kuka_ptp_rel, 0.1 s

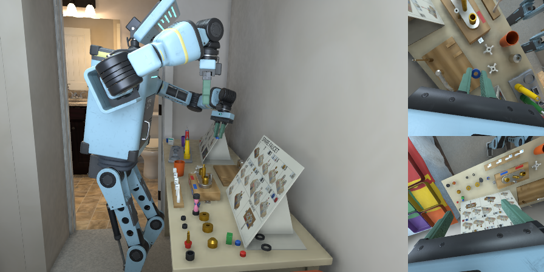R joints 122 77 -84 110 -74 115 -143, 337 -427 1232, 0 0 -100, 0 100 0, 110. L joints 73 22 -65 94 84 -97 118, 421 48 1005, -19 -24 -95, -78 63 0, 20. Torso joints 514. Base. Camera 313 -1346 1317, 3 97 -22, 100 -2 4

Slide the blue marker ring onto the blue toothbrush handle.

R: PTP_REL {A1 0.00, A2 -0.07, A3 0.00, A4 0.00, A5 0.02, A6 0.00, A7 0.08}
L: PTP_REL {A1 -0.01, A2 0.05, A3 0.02, A4 0.00, A5 0.02, A6 0.01, A7 -0.05}
L: GRIP(0.8)
SET_base({forward -0.9, left 13.2, turn_left 1.22})
